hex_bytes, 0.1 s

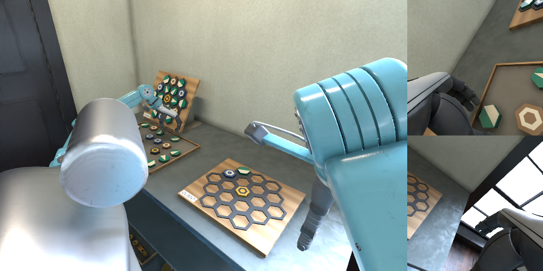R 190 254 222, 0 100 0, 83 0 56, 96, tips 15 -12 123, 21 106 124, 4 106 125. L -154 479 972, 0 100 -1, -97 0 -25, 48, tips 15 -15 125, 21 -78 125, 4 -78 125. Base. Camera 550, 1 46 89, 100 -3 0

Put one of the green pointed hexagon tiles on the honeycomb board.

8008008008008008000008008008008008008008008008007228758138157F1810801800800800800800800800800800800800800
